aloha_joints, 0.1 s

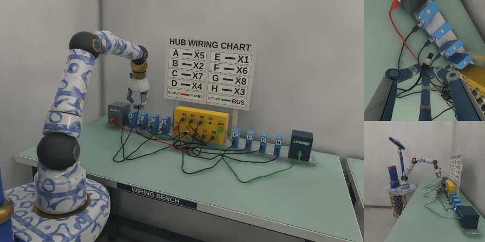R joints -30 30 -22 76 19 63 63, 612 180 170, 21 16 -96, 54 -84 -2, 8, tips 0 -15 147, 7 9 145, -6 7 144. Torso joints 472. Base. Camera -421 -706 545, 81 51 -31, 55 -83 6
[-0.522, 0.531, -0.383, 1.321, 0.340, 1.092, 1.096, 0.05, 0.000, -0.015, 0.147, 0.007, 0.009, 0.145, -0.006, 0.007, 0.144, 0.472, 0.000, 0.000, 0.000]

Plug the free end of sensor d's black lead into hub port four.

[-0.440, 0.511, -0.410, 1.355, 0.353, 1.067, 1.063, 0.00, 0.000, -0.002, 0.141, -0.001, -0.001, 0.139, 0.000, 0.000, 0.139, 0.472, 0.000, 0.000, 0.000]
